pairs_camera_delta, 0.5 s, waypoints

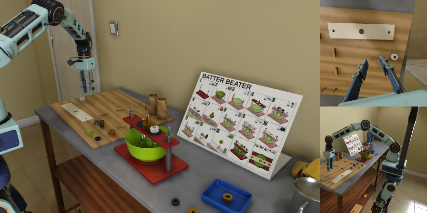R -398 -91 1403, -1 92 38, -85 -21 49, 42. Base. Camera 559, 0 -92 -39

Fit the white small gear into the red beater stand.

position x=-57 y=+5 z=+79 rotation rx=+0.3 ry=-5.2 rz=-2.1 | base forward=+0 left=+0 turn_left=+0.0
